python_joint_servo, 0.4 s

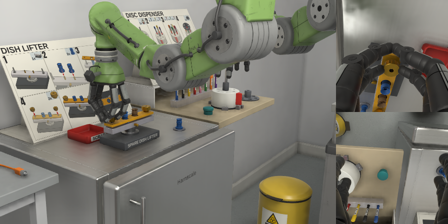R joints 36 -39 91 66 106 164 -20, 354 -394 173, 0 0 -100, 0 100 0, 126, tips 18 -74 147, 18 74 147, -18 74 147, -18 -74 147. L joints -19 4 47 61 123 144 -33, 521 47 97, 0 0 -100, 100 10 0, 0, tips 18 5 146, 18 -5 147, -18 -18 146, -18 17 146. Torso joints 783. Base. Camera -213 927 422, 51 -82 -27, -85 -53 1
right.servo_j([0.626, -0.680, 1.585, 1.158, 1.849, 2.859, -0.348])
right.gripper.move(0.126)
right.move_thumb(0.018, -0.074, 0.147)
right.move_index(0.018, 0.074, 0.147)
right.move_middle(-0.018, 0.074, 0.147)
right.move_ring(-0.018, -0.074, 0.147)
left.servo_j([-0.329, 0.070, 0.813, 1.060, 2.148, 2.514, -0.568])
left.gripper.move(0.000)
left.move_thumb(0.018, 0.005, 0.146)
left.move_index(0.018, -0.005, 0.147)
left.move_middle(-0.018, -0.018, 0.146)
left.move_ring(-0.018, 0.017, 0.146)
torso.move(0.783)
base.move(0.000, 0.000, 0.000)

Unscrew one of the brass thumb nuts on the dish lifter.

right.servo_j([0.626, -0.680, 1.584, 1.159, 1.850, 2.858, -0.348])
left.servo_j([-0.348, 0.089, 0.711, 1.191, 2.056, 2.632, 0.093])
left.move_thumb(0.018, -0.011, 0.137)
left.move_index(0.018, 0.021, 0.131)
left.move_middle(-0.018, 0.007, 0.135)
left.move_ring(-0.018, -0.007, 0.135)
